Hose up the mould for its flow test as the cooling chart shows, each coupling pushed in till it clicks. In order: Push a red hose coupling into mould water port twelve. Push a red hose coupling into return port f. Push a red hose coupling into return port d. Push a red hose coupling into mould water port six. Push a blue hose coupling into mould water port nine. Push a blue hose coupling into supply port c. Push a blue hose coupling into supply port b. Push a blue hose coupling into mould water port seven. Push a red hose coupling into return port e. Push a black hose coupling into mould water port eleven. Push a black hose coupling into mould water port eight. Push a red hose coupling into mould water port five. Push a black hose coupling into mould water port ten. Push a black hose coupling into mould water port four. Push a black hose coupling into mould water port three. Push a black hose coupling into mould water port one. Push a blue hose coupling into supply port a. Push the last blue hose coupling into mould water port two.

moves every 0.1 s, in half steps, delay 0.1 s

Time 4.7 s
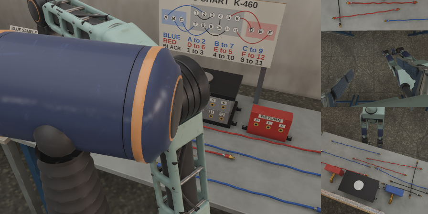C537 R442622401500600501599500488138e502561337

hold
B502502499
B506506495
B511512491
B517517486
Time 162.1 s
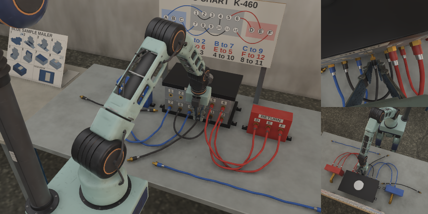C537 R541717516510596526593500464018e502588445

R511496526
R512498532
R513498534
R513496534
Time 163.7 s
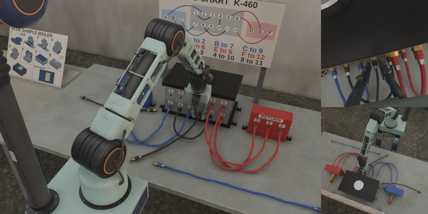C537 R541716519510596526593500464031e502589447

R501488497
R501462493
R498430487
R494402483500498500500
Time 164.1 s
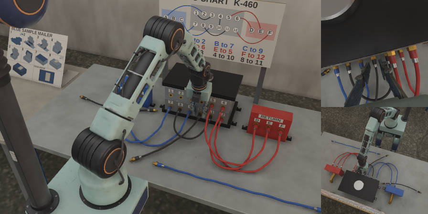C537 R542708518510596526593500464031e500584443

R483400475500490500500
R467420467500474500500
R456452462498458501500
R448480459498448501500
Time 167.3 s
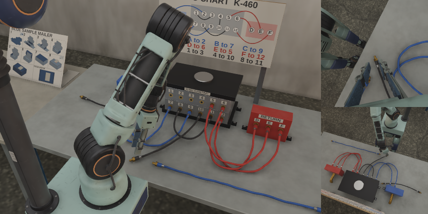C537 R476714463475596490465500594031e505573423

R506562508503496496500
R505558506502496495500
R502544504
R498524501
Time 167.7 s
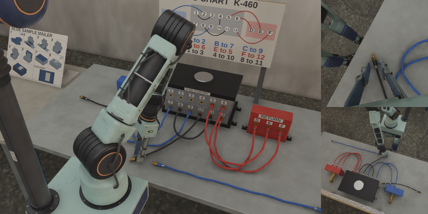C537 R477726464477597490463500593031e507580432

R499510498
hold
hold
hold
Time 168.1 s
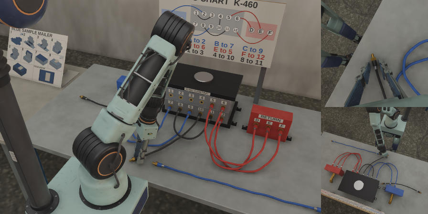C537 R477727464478597491463500593031e506580433

R500502500500500500490
R500502500500500500490
R500502500500500500490
R500502500500500500479
hold
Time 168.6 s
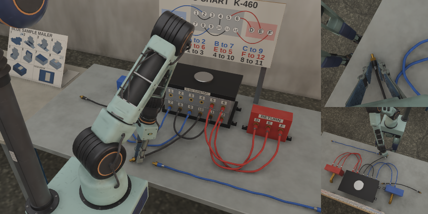C537 R477727464478597491463500593019e506581433

hold
hold
hold
R501474497
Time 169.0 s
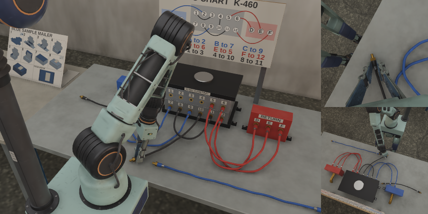C537 R477727464478597491463500593018e506581433

R500444500
R498410501
R497392504498502501500
R511396512499516503500
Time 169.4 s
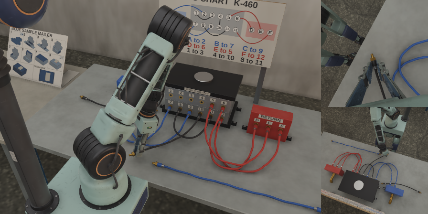C537 R476713464478597492463500593017e501570420

R528418524499532503500
R544450534499544503500
R551480539499552503500
R557492541499556503500
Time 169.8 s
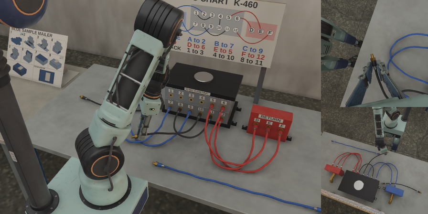C537 R483698469476597497488500599017e499565412

R556496539500556500500
R553494538502556499500
R551492539502556499500
R553490538502556499500
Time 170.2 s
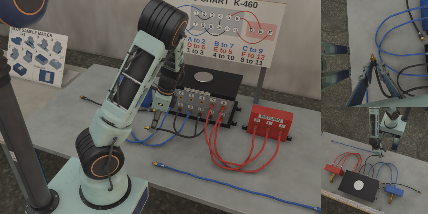C537 R495697478475597507530500595017e500566412

R556490539502556499500
R556490539502554499500
R555492537500554500500
R556492534500556500500
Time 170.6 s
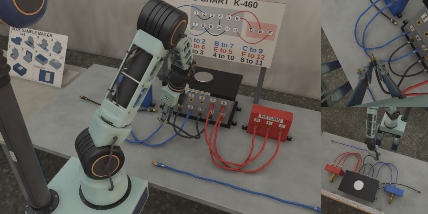C537 R507694486480596517566500575017e500566414

R559492532502556499500
R559492532502554499500
R558492533502556499500
R554492535501556497500
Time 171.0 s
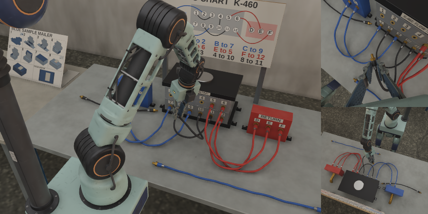C537 R519693493489596524591500541017e499567418

R552494536501556497500
R555494537502556499500
R556498534502554499500
R545514531502552499500
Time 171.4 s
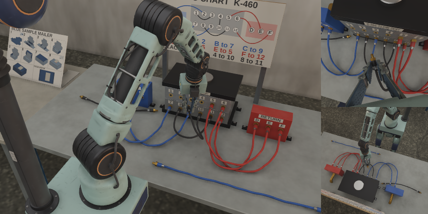C537 R531692501500596527600500500017e497569424

R531532529501550497500
R518544527501540497500
R512542528501528497500
R511526530501514497500
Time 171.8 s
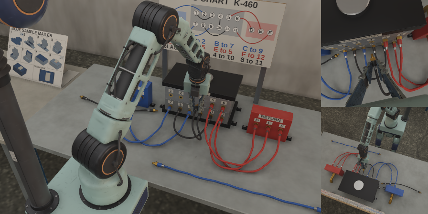C537 R537699507509596526594500467017e495574435

R513512534
R509502522500500500500
hold
hold
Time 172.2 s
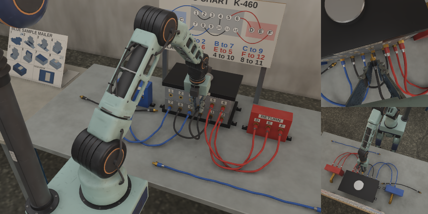C537 R539701513511596525593499463017e496578438

R500500500
R503500501500500500500
R506500508
R508498516498500501500
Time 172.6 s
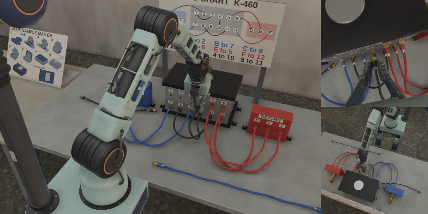C537 R539701513511596526593500463017e496578438

R511498521
R511498521
R505500511
hold
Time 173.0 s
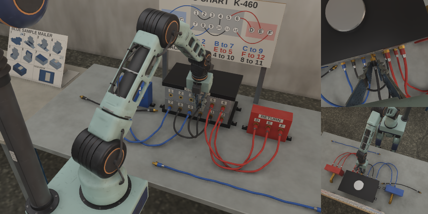C537 R541701517510596525593500463017e497580441

R501500502
hold
R502500504
R506498515
R510496524
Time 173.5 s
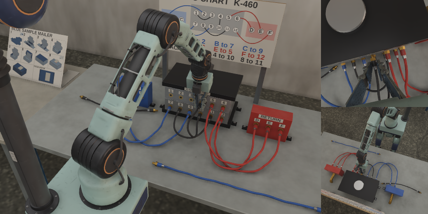C537 R541701517510596525593500463017e497581441

R514498531
R513498534
R513498534
R510498524
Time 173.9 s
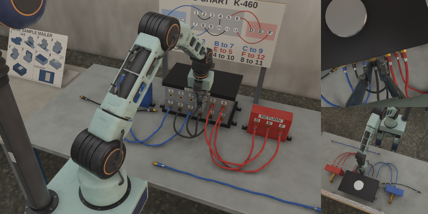C537 R542701520509597522593500463018e498584444

R506496512
R502496504
R498494496
R496494493
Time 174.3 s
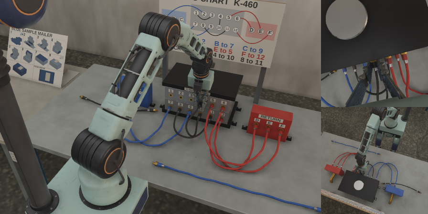C537 R542701520510597524593500463017e498583443

R495494491
hold
hold
R496494493498500501515
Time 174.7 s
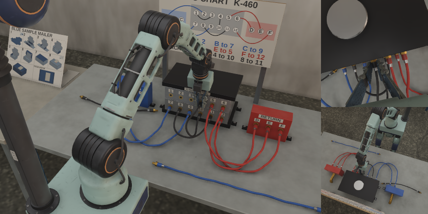C537 R542701520510596525593499463017e498582443

R495494491498500501513
hold
R500502500
R498492496
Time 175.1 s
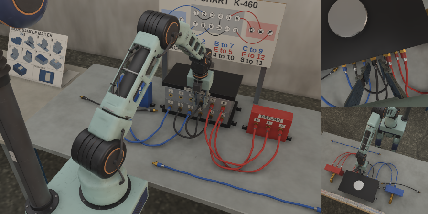C537 R542700519510596524593499463031e497582442

R495470487
R477452485502508499500
R447444493500520500500
R417456509500532500500
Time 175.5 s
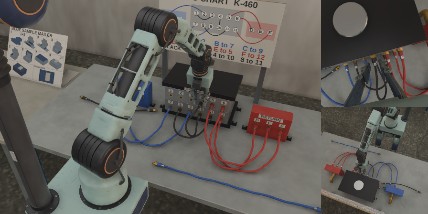C537 R539693517511596525591500459031e491575438

R397482523500540500500
R389502532498546501500
R387506538497548499500
R389506539499548498500
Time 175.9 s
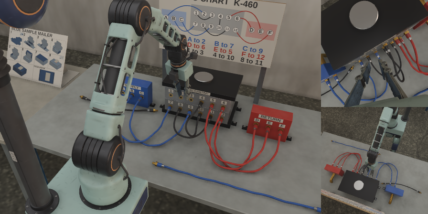C537 R516689523518596520574500433031e471573444

R392506540500546500500
R390506541500548500500
R388502540500548500500
R389500537500548500500
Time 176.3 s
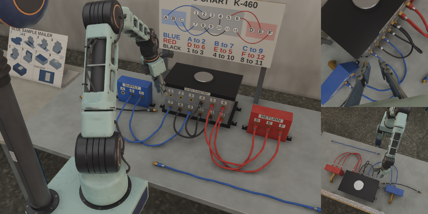C537 R492690531524596512546499411031e453579451

R389500539502548499500
R391502538502546499500
R384502537500548500500
R388514535500546500500
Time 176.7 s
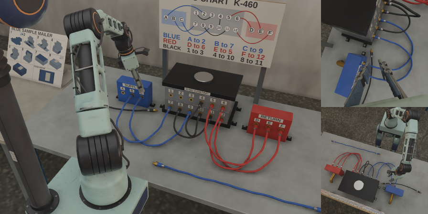C537 R468690540527596503511500401031e439591458

R398538537500540500500
R413562536500534500500
R431582527501526502500
R450578517503518501500
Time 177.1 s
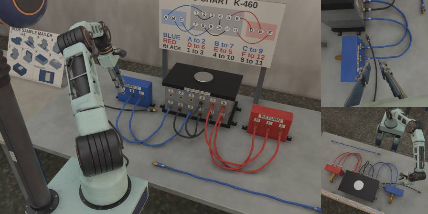C537 R446700548528596494483499402031e432611467

R467560510503512501500
R480534508501508502500
R493514504
hold
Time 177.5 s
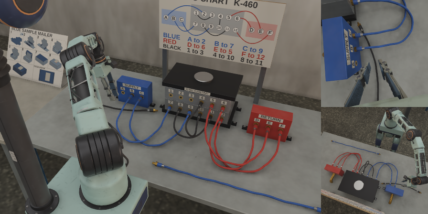C537 R440711550527596492474499403031e431621470

hold
hold
R497522504504504507495
R494544505505506513500
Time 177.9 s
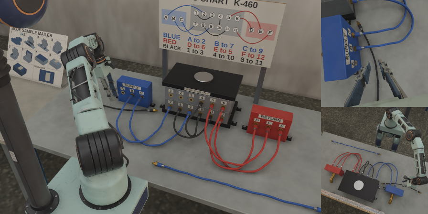C537 R440711550526596493474500403030e431620470

R493556504504506516500
R493556504505506513500
R496552502
R503542501502500504500
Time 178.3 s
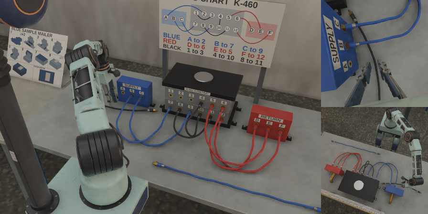C537 R438723550516599494470500405026e434624472

R502524499
hold
hold
hold
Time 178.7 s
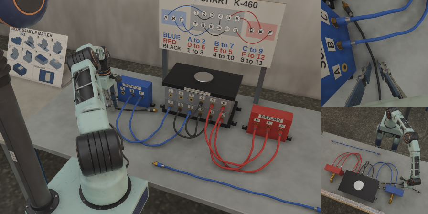C537 R439727550515599495470500405026e434624472

hold
R500504500500500500490
R500504500500500500490
R500504500499500498490
R500502500499500498482
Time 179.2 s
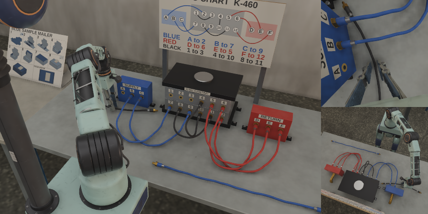C537 R439727550515599495470500405015e434625472

R500502500500500500500
hold
hold
hold
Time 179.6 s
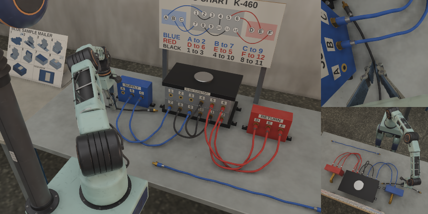C537 R439727550515599495470500405007e434625472

hold
hold
R483490493
R465482484500498500500
R444484475500490500500
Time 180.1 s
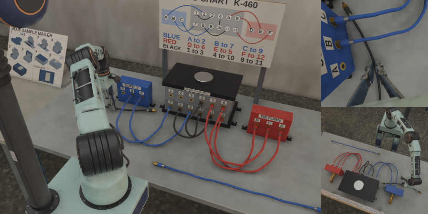C537 R435726549515599495470500404007e432622471

R433492467500480500500
R424496465499476498500
R421498464499476498500
R416502464498476501500
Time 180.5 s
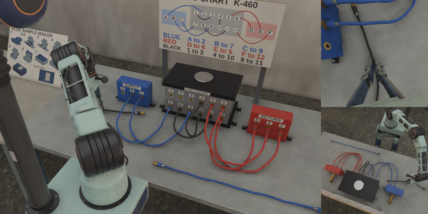C537 R419725541516599498486500401007e422616465

R416504464498474501500
R416504464500474500500
R421504464500476500500
R431502470500480500500
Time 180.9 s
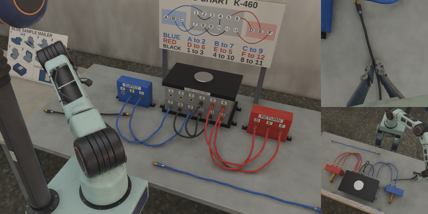C537 R401725533517599500505499400007e413614459

R445502481501484502500
R456508484499490503500
R465510484498494501500
R478508489
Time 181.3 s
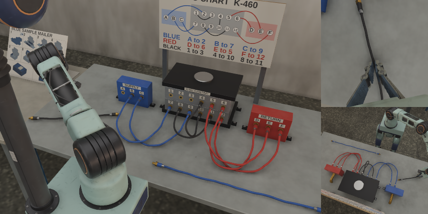C537 R391727529516599501514499401007e409615457

hold
hold
hold
hold
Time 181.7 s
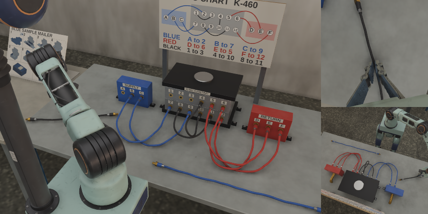C537 R390727529516599501514499401007e409615457

R500500500502500499524
hold
R500500500500500500500
hold
hold
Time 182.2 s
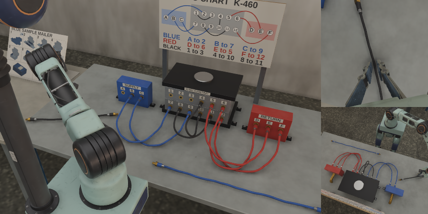C537 R390727529516599502514500401030e408615456

hold
R499498498
R499478494
R497450490
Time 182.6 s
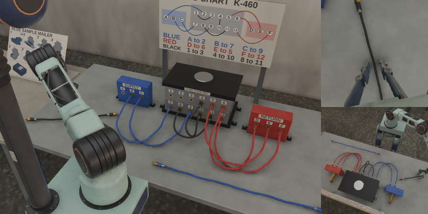C537 R390726528516599502514500401031e408613456

R498420487
R506408486
R536418495500502496500
R569442507501502493500
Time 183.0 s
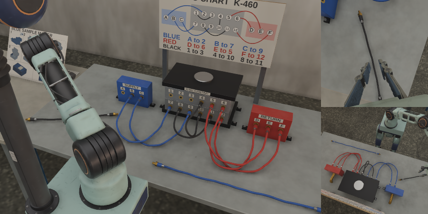C537 R392708526517599503514501401031e411600451

R596474516500502491500
R608494519500504491500
R617504521500504491500
R616506524500504491500
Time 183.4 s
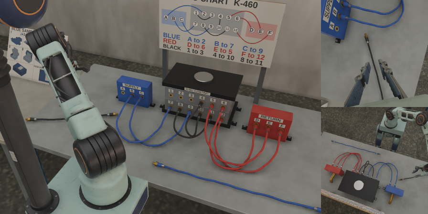C537 R415704530523597503511500401031e418595452

R608520523500504491500
R591532525
R569530521500500496500
R548522514
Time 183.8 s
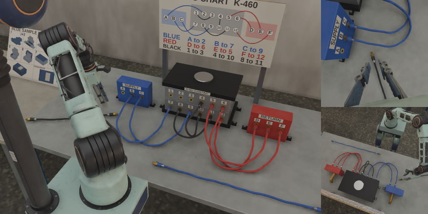C537 R435710535527596502510499400031e424598458

R523512506
hold
hold
hold
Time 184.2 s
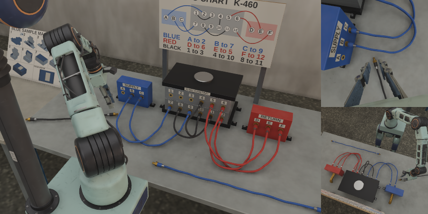C537 R438711536528596502510499400031e425599459

R495520498
R490540498500498500500
R483558497500494500500
R484560499502494499500
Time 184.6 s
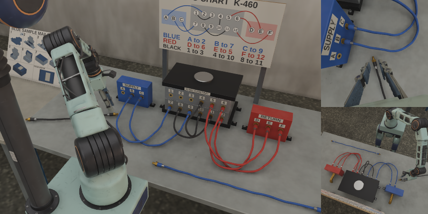C537 R436719536528596503512499401031e423603460

R488552499
R494536501
R497518499
hold
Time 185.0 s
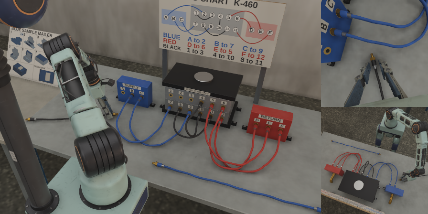C537 R435727535528596504513500401031e422608462

hold
hold
R500504500500500500490
R500504500500500500490
R498504501500500500490
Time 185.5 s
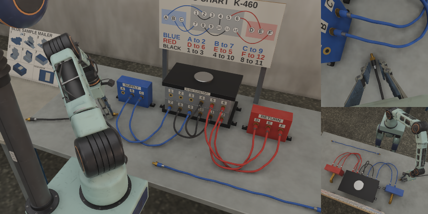C537 R435727535528596504513500401022e422608462

R498502501500500500478
hold
R500502500
hold
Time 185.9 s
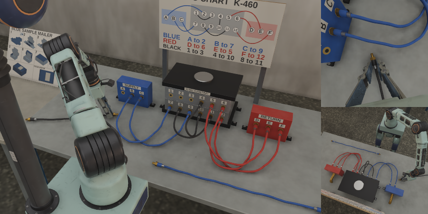C537 R435727535528596504513500401018e422608462

hold
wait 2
R496478497
R492448493
R493412486
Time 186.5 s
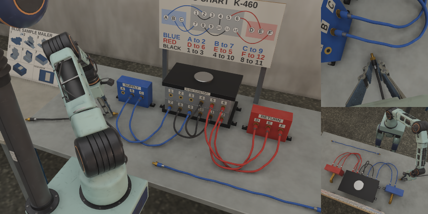C537 R434722535528596504513500401018e421604460

R502396474
R528404463498496501500
R556430451497492499500
R578462442497490499500
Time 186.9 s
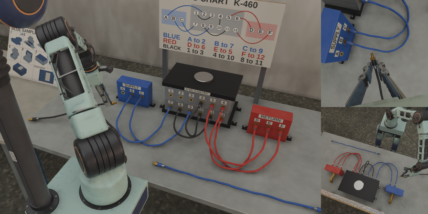C537 R440703527528596505516500401018e425587450

R588486435497488499500
R595500431500488500500
R599502429500488500500
R599500426497486499500
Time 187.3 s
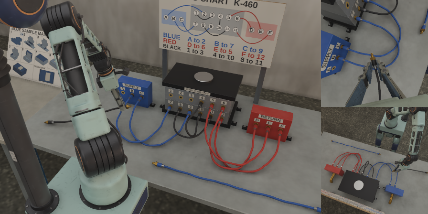C537 R460701512527596508526501403018e435575442

R599500426497486499500
R602500427499486498500
R599498435500486500500
R600492458498476501500
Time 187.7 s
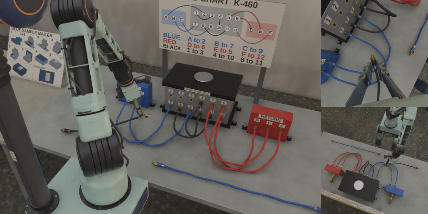C537 R482701496526596511536501407018e447567435

R605486482497464499500
R602480515499454498500
R600474541500448500500
R595466554500446500500
